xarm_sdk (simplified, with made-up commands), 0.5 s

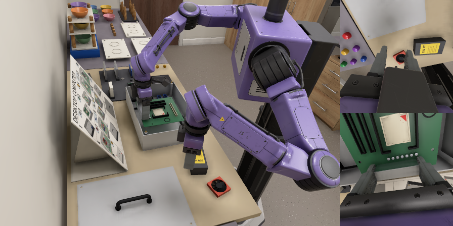R 481 127 98, -1 0 -100, -42 91 0, 83. L 280 421 170, 0 0 -100, -7 -100 0, 40. Base. Camera 328 928 740, 4 -78 -62, -99 -11 8
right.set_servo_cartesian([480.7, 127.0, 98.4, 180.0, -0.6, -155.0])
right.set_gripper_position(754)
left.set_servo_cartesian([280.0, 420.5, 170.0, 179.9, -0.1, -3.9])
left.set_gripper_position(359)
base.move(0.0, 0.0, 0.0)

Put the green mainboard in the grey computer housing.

right.set_servo_cartesian([479.5, 143.6, 54.3, 179.8, -0.2, -154.9])
right.set_gripper_position(664)
left.set_servo_cartesian([279.6, 420.1, 170.2, 179.8, -0.1, -4.0])
base.move(0.1, 0.0, 0.0)
